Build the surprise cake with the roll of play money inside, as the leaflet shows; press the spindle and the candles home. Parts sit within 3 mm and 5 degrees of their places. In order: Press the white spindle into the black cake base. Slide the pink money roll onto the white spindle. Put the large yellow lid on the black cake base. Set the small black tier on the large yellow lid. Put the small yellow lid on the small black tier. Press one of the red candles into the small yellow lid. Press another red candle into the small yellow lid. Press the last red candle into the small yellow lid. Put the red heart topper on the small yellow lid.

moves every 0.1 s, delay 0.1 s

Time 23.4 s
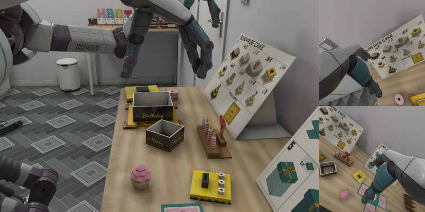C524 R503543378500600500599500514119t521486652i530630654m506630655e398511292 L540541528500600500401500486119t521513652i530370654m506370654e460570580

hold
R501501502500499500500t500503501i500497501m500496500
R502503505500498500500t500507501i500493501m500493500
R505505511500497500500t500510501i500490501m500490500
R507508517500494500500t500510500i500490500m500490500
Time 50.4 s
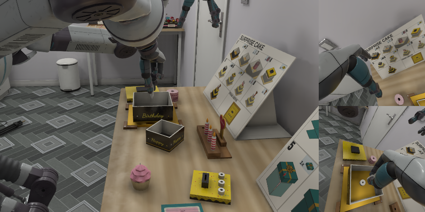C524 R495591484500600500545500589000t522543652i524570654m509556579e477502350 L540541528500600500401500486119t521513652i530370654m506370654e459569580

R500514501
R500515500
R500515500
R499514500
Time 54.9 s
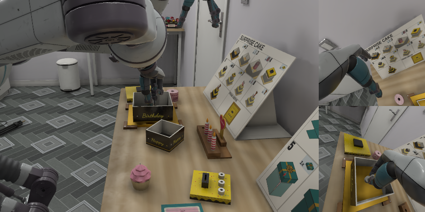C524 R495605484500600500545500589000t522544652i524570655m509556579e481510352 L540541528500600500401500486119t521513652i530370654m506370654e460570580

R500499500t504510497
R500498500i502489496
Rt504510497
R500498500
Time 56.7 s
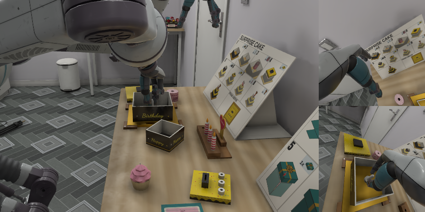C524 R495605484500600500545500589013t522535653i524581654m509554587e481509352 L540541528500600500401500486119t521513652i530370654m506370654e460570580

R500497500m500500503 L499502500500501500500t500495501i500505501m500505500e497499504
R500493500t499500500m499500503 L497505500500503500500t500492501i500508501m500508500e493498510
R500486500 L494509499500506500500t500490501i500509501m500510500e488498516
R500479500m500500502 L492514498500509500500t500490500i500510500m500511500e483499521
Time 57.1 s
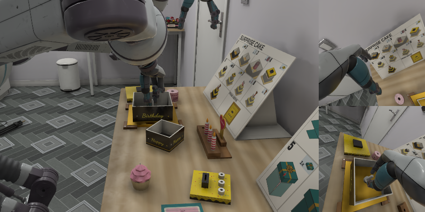C524 R495603484500600500545500589012t522535653i523582655m508554592e481509352 L539542528500600500401500489109t522507653i530378655m506377654e458569582

R500473500 L490517498500512500500t500490500i500510500m500511500e479500524
R500471499e491485495 L488520498499513500500t500490500i500510500m500510500e477501525
R501472496e490487492 L488522497499513500500t500490500i500510500m500510500e477502524
R502474492e489489489 L488522497499514500500t500495500i500503500m500505500e480507518
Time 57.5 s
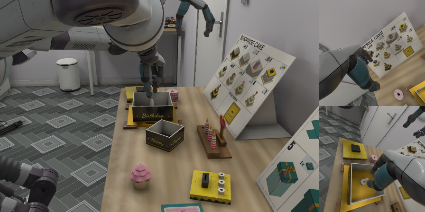C524 R495592483500600500545500589012t521535653i523582655m509554593e478503351 L535550527500600501400500505082t522494653i530391655m506391654e451569591

R504477486500501501500 L488522496499514501500t500496500i500503500m500504500e483513512
R506480480500502501500 L488522497499514501500t500499500i500501500m500501500
R506484476500502500500 L488522497499514500500t500495500i500504500m500502500
R506485474500502500500 L488521497499513500500t500498500i500501500
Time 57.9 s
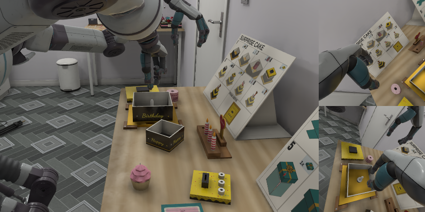C524 R497583477500600500547500588012t521535653i523582655m509554593e472499344 L530559525500600501403500526073t522489653i530395655m506395654e443573597

R506485474499502500500 L488521497499513500500t500497500i500501500m500502500
R507485473499502500500 L489522498500513501500t500501500m500501500
R507485473e482505476 L488522497500514501500
R507485473500502501500e482507476 L488521497500514501500
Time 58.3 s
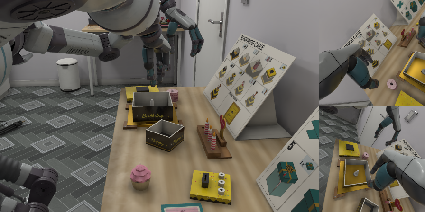C524 R500577466500600500549500587012t521535653i523582655m509554593e464499334 L525568524500600501410500544069t522487653i530397655m506397655e437579600

R507485473500502501500e482507477 L488521498499513500500
R507486474499502500500e483506480 L489521498499513500500
R507486474499502500500 L489521498500513501500
R508486474499502500500 L490521497500512501500
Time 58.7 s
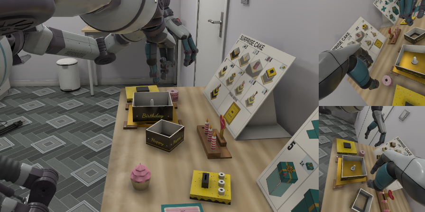C524 R502570454500600500551500586012t521535653i523582655m509554593e456502324 L520577523501600500421500561070t522487653i530397655m506397655e431585603

R508486473500502500500 L491522498500510501500
R508486473500502500500 L492522498500508500500
R507485473500502500500 L495523499500506500500
R507485474499502500500 L497523499500504500500
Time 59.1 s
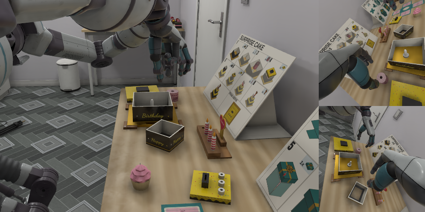C524 R506564443500600501554499584012t521535653i523582655m509554593e448505316 L516586522501600500430500571070t522487653i530397655m506397655e426589604

R507487476499502501500 L499525499
R506489480499502501500 L499524500
R504493486e493506492 L500522500
R502495491 L500519500
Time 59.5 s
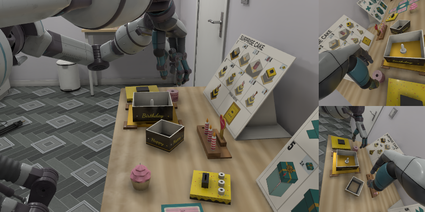C524 R508559433500600500556500583012t521535653i523582655m509554593e442507310 L516596522500600500431500573070t522487653i530397655m506397655e422594604

R501498496 L501514500
L501509500
L500504500
hold
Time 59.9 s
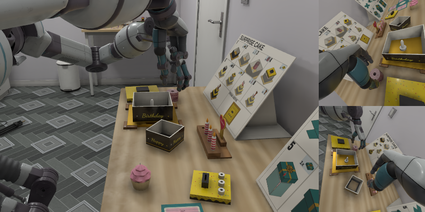C524 R508558432500600500556500583012t521535653i523582655m509554593e441509309 L516601522500600500431500573070t522487653i530397655m506397655e420596604

hold
hold
L500501500
L500503501
L500506501
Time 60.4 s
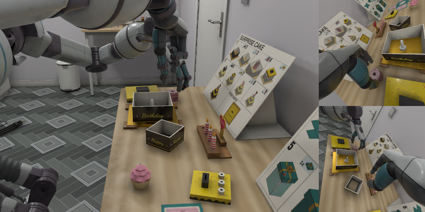C524 R508558432500600500556500583012t521535653i523582655m509554593e441509309 L516601521500600500431500573070t522487653i530397655m506397655e420596604

L499508500
L499511500
L499512500
L500512500
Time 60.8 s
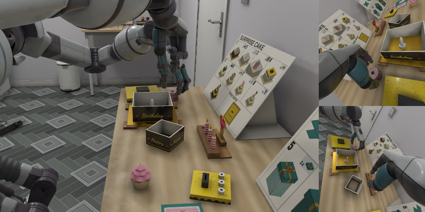C524 R508558432500600500556500583012t521535653i523582655m509554593e441509309 L516605522500600500431500573070t522487653i530397655m506397655e418598604

L500510501
L500507501
L499504500
hold
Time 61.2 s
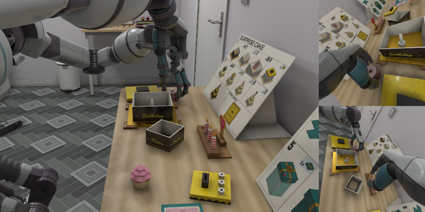C524 R508558432500600500556500583012t521535653i523582655m509554593e441509309 L516609522500600500431500573070t522487653i530397655m506397655e416599604

L500501500
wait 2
Lt500498500i500501500m500502500
Lt500495500i500504500m500505500
Li500504500m500505500
Lt500496500i500505500m500505500
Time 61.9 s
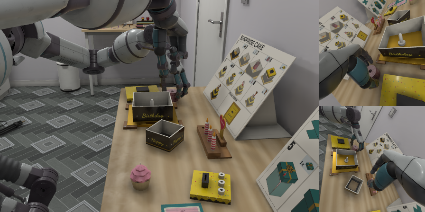C524 R508558432500600500556500583012t521535653i523582655m509554593e441509309 L515609522500600500431500573062t522483653i530400655m506401655e416599604

Lt499496500i500505500m500505500
Lt499496500i500505500m500505500
Lt500496500i500506500m500505500
Lt500496500i500506500m500505500
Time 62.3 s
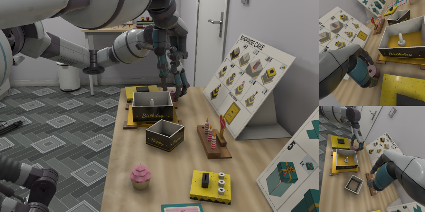C524 R508558432500600500556500583012t521535653i523582655m509554593e441509309 L515609522500600500431500573053t521480653i530405655m506407655e416599604

Lt500496500i500506500m500505500
Lt500496500i500507500m500505500
Lt500496500i500507500m500505500
Lt500501500i500503500m500500499
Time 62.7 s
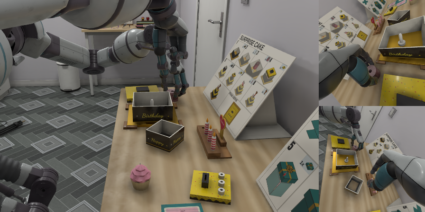C524 R508558432500600500556500583012t521535653i523582655m509554593e441509309 L516609522500600500431500573043t521476654i530414655m506413655e416599604

Lt500494499i500503499m500501499
Lt501488498i500506498m500503499
Lt501485497i500508497m500504499
Lt501485498i500509498m500505499
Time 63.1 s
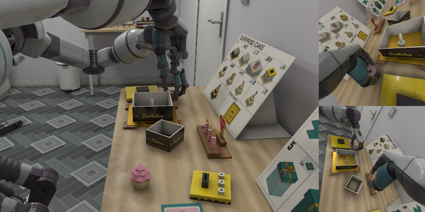C524 R508558432500600500556500583012t521535653i523582655m509554593e441509309 L515609522500600500431500573041t521475653i530415655m506413654e416599604

Lt501486498
hold
Lt501489498i500508498m500504499
L500499500t501491498i500506498m500503499
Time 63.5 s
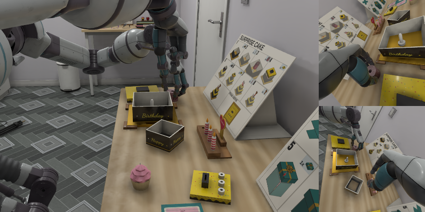C524 R508558432500600500556500583012t521535653i523582655m509554593e441509309 L515609522500600500431500573040t521474653i530415655m506413654e416599604

L500498500
L500495500i499506499
L500492500t501490499i499506499m500504499
L500489500t501489499i499506499
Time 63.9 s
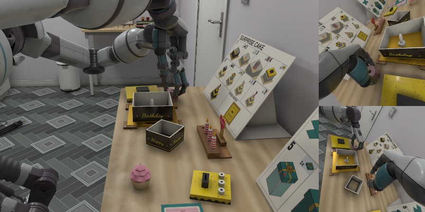C524 R508558432500600500556500583012t521535653i523582655m509554593e441509309 L516608522500600500431500573039t521474653i530416654m506413654e416599604

L500490500t501487498i500507498m500505498
L500490500t501492499i500505499m500504499
L500485500
L500478500
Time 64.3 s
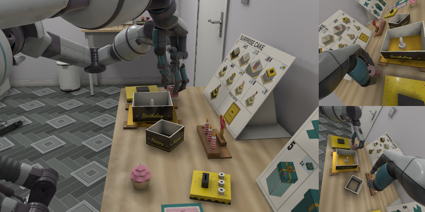C524 R508558432500600500556500583012t521535653i523582655m509554593e441509309 L515604522500600500431500573039t522474653i530416654m505413654e418598604

L500472500e510486501
L500469500e512484501
L500468500
L499470498500501501500
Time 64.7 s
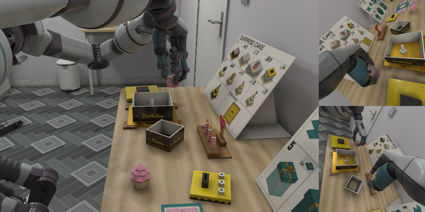C524 R508558432500600500556500583012t521535653i523582655m509554593e441508309 L515592522500600500431500573039t522474653i530416654m505413654e422592605

L497475493499504501500
L494483487500507500500
L489492479500510500500
L486497474500512500500
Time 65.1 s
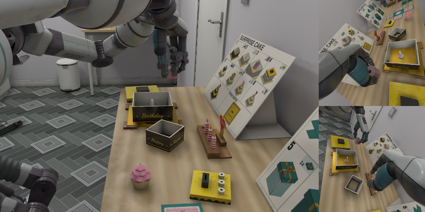C524 R508558432500600500556501583012t521535653i523582655m509554593e441508309 L514583518500600500437500577039t522474653i530416654m505413654e427589603

L485500472500513500500
L486500471500513500500i500504499
L485500471500513501500t500492498m501504499
L485500471500514501500
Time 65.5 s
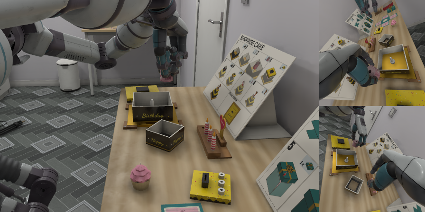C524 R508558432500600500556501583012t521535653i523582655m509554593e441508309 L506582505500600501454500589039t522474653i530416654m506413654e434590597

L485501471499514501500
L485501471499514500500
L485500471500514500500t500491499
L485500471500513500500t500489499i499505499
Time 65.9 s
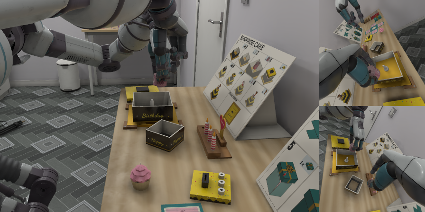C524 R508558432500600500556501583012t521535653i523582655m509554593e441508309 L501583494500600500471500596039t521474653i530416654m506413654e438592593

L487504474500512501500t501488498i499506499m500505498
L489508478500511501500t501490498
L492513486499507501500t501492499i500504500m500504499
L495517493499503500500i500504499
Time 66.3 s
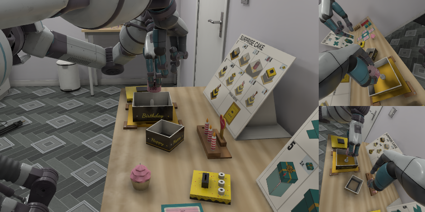C524 R508558432500600500556500583012t521535653i523582655m509554593e441508309 L495585484500600500488500599039t521474653i529416654m506413654e444594586

L498515498500501500500
L500509500
L501504500
hold
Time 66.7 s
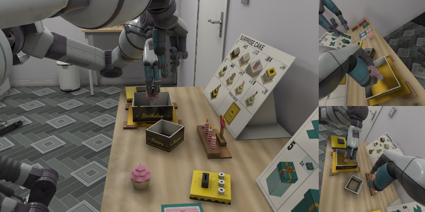C524 R508558432500600500556500583012t521535653i523582655m509554593e441509309 L495590483500600500489500599039t521474653i530416654m506413654e442597586

L500500500
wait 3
L499500500500500499500
L499501500
L498502500500500498500
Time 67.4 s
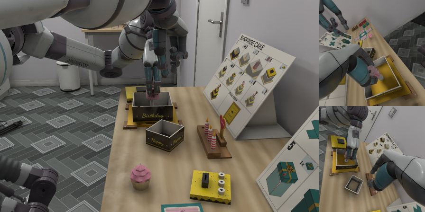C524 R508558432500600500556500583012t521535653i523582655m509554593e441509309 L495590483500600500489500599039t521474653i530416654m506413654e442597586

L498503500501500498500
L498503500501500497500
L498503500
L498502500500500498500
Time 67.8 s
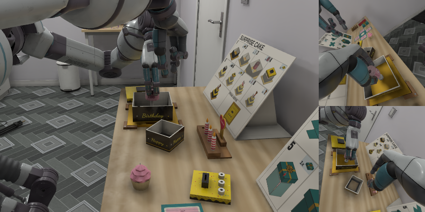C524 R508558432500600500556500583012t521535653i523582655m509554593e441509309 L494592483503600501489499599039t521474653i530416654m506413654e441598586

L498501500
L499501500500500499500
hold
hold
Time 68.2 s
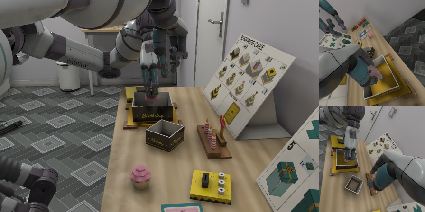C524 R508558432500600500556500583012t521535653i523582655m509554593e441509309 L493592483505600501489499599039t521474653i530416654m506413654e440599587

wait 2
L500501500
L500503500
L500505500
L500506500
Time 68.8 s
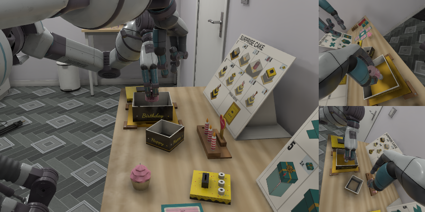C524 R508558432500600500556500583012t521535653i523582655m509554593e441509309 L493593483505600501489499599039t521474653i530416654m506413654e439599587

L499506500
L499506500
L500506500
L500506500
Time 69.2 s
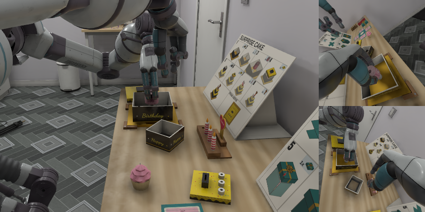C524 R508558432500600500556500583012t521535653i523582655m509554593e441509309 L493595483505600501489499599039t521474653i530416654m506413654e438600587

L500506500
L500506500
L500507500
L500507500
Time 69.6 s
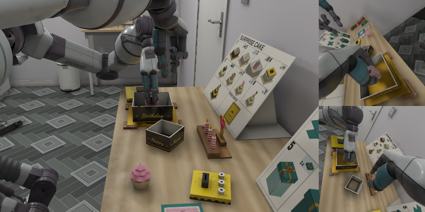C524 R508558432500600500556500583012t521535653i523582655m509554593e441509309 L493598483505600501489499599039t521474653i530416654m506413654e437601588

L500507500
L500506500
L500506500
L500506500
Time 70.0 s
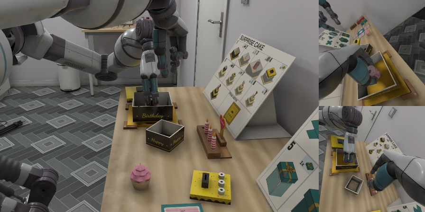C524 R508558432500600500556500583012t521535653i523582655m509554593e441509309 L493601483505600501489499599039t521474653i530416654m506413654e436603588

L500505500t500492498m501505498
L500503500
L500502500
hold
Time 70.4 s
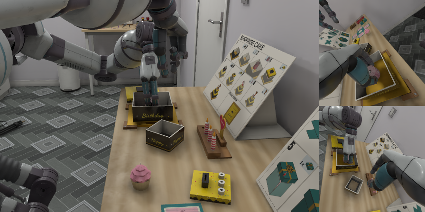C524 R508558432500600500556500583012t521535653i523582655m509554593e441509309 L493603483505600501489499599039t521474653i530416654m506414654e435604588

Lt500490499
Lt500488498i500505499
Lt500487498i500506499m500505498
Lt500490499i500504500m500504499
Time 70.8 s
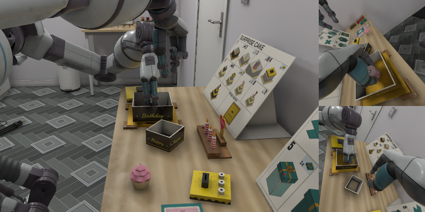C524 R508558432500600500556500583012t521535653i523582655m509554593e441509309 L493603483505600501489499599039t521474653i530416654m506413654e435604588

Lt500497500i500501500m500502500
Lt500501500i500500499m501500500
Li500499500m500500499
Lt501501500i500499500m500499500
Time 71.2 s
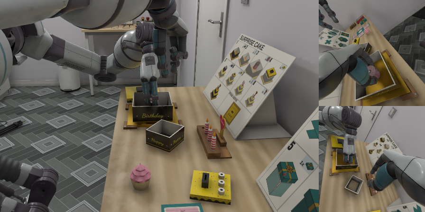C524 R508558432500600500556500583012t521535653i523582655m509554593e441509309 L493603483505600501489499599040t521475653i530416654m506412654e435604588

Li500498500m500499500
Lt500503500i500497500m500497500
Lt500506500i500492500m500494500
Lt500505500i500492500m500494500
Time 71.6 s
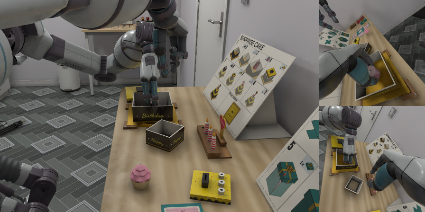C524 R508558432500600500556500583012t521535653i523582655m509554593e441509309 L493603483506600501489499599044t521476653i530413654m506411654e435604588

Lt500502500i500494500
Lt500499500m499498500
Lt500499500
hold
Li500499500
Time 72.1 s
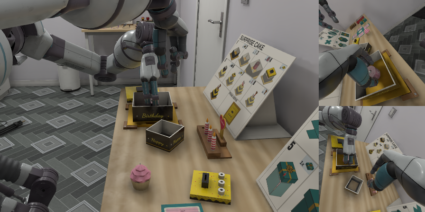C524 R508558432500600500556500583012t521535653i523582655m509554593e441509309 L493603483506600501489499599055t521480653i530404654m505404654e435604588

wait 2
L500497500
L500492500
L500485500
L500479500
L500473501
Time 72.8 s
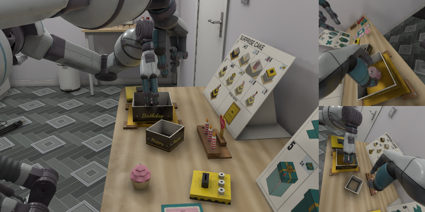C524 R508558432500600500556500583012t521535653i523582655m509554593e441509309 L493600483506600501489499599055t521480653i530404654m505404654e436602588

L500472502
L500482501
hold
L500500500
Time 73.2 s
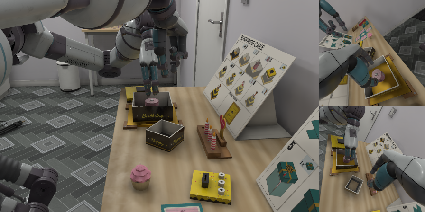C524 R508558432500600500556500583012t521535653i523582655m509554593e441508309 L493590483506600501489499599055t521480653i530404654m505404654e441598587

hold
L500499502t500502500i500498500m500498500
L498496509t500505500i500495500m500494500
L497493518t500508500i500492500m500492500
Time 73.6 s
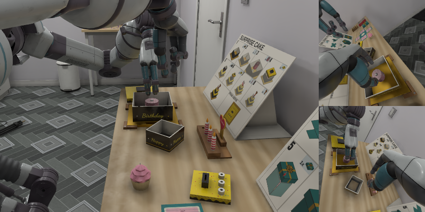C524 R508558432500600500556500583012t521535653i523582655m509554593e441509309 L493590484506600501489499599057t521481653i530403654m505403654e441597587

L495495526500499501500
L494499530
L494501532500499501500
L494502532500499501500
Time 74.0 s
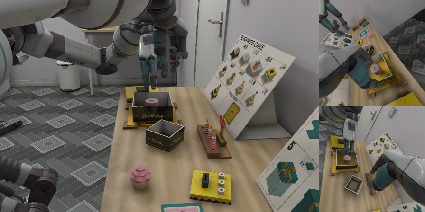C524 R508558432500600500556500583012t521535653i523582655m509554593e441509309 L491588495505600501488500599071t521488653i530396654m505396654e435596594

L494501532500499502500
L494501531500499502500
L494501531
L494501531500499501500
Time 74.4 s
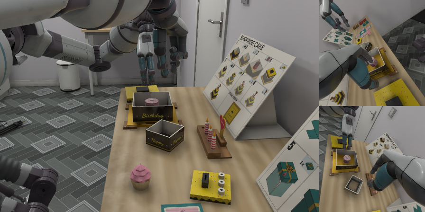C524 R508558432500600500556500583012t521535653i523582655m509554593e441509309 L489589508503600500487500599071t521488653i530396654m505396654e424595602

L494501532
L494501532500499502500e475490518
L494502532
L495502532500499502500
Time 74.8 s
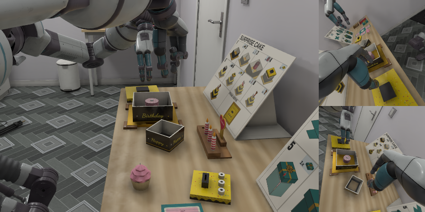C524 R508558432500600500556500583012t521535653i523582655m509554593e441509309 L486589521502600500485500599071t521488653i530396654m505396654e414592610

L496504529
L496507525500499501500
L497517517
L498524509
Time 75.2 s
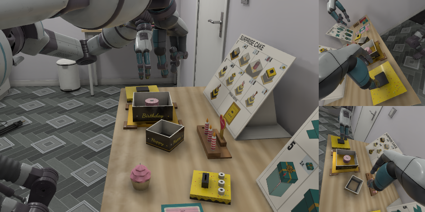C524 R508558432500600500556500583012t521535653i523582655m509554593e441509309 L484591533500600499484501599071t521488653i530396654m505396654e404589615

L500527503
L500524501
L500518500
L500511500
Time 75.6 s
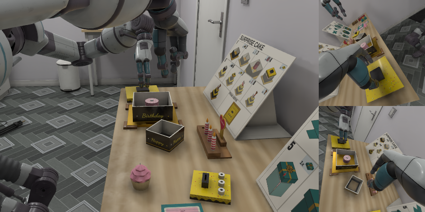C524 R508558432500600500556500583012t521535653i523582655m509554593e441509309 L484602534500600500484500599071t521488653i530396654m505396654e398592616

hold
hold
L500500500
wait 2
L500501500
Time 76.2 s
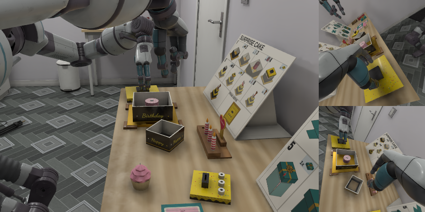C524 R508558432500600500556500583012t521535653i523582655m509554593e441509309 L484604534500600500484500599071t521488653i530396654m505396654e397592616

L500502500
L500504500
L500506501
L500508501
